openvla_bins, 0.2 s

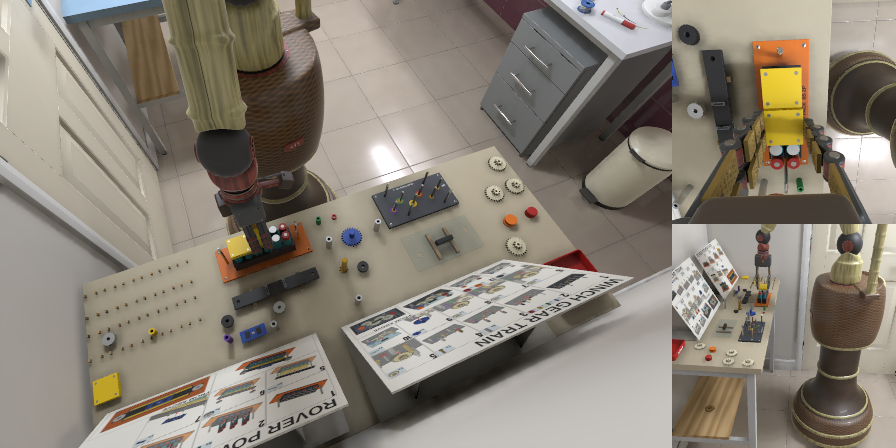R -168 23 762, -2 48 88, -38 -82 43, 45. Base. Camera 774, 2 -48 -88

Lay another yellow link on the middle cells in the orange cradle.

128 130 131 128 128 128 68 128 128 128
